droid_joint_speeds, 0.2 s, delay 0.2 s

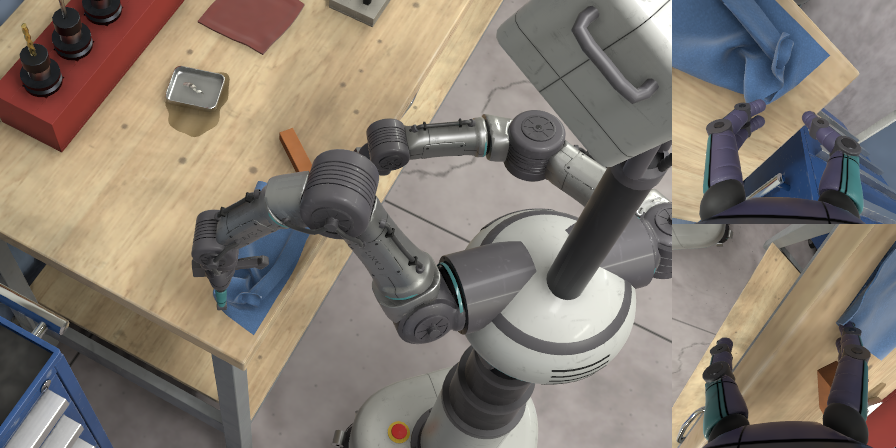R joints 81 -20 90 60 -98 -68 -10, 305 198 893, 5 36 -93, -1 93 36, 83, tips 0 -50 96, 8 49 97, -8 49 97. L joints 161 19 -59 116 11 -38 -82, 165 430 966, 0 0 -100, -98 22 0, 30, tips 0 21 96, 8 -20 97, -8 -21 96. Torso joints 312. Camera -440 510 2334, 43 -18 -88, -29 -96 5

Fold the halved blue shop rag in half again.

[0.00, 0.00, 0.00, 0.00, 0.00, 0.00, 0.00, 0.00, 0.000, 0.000, 0.000, 0.000, 0.000, 0.000, 0.000, 0.000, 0.000, -0.14, 0.04, 0.11, -0.16, 0.04, -0.05, 0.12, 0.63, 0.000, 0.000, 0.000, 0.000, 0.000, 0.000, 0.000, 0.000, 0.000, 0.000]
